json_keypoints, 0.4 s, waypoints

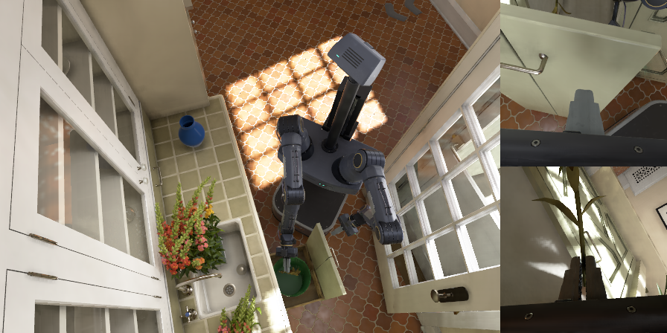R 610 91 642, 83 45 -33, -30 86 41, 5. L 321 226 710, 56 -43 -71, -60 -80 0, 0. Camera 869 100 2443, -35 -25 -90, -50 87 -4
{"right": {"points": [510.3, 37.1, 681.6, 613.8, 80.3, 637.3, 606.3, 101.5, 647.4]}, "left": {"points": [253.7, 277.0, 795.0, 315.4, 218.0, 710.0, 327.4, 234.0, 710.0]}}

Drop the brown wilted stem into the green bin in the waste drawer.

{"right": {"points": [515.7, 39.5, 671.8, 618.7, 85.5, 629.6, 612.5, 102.7, 637.9]}, "left": {"points": [253.7, 276.9, 794.7, 315.3, 217.7, 709.8, 327.5, 234.0, 709.8]}}
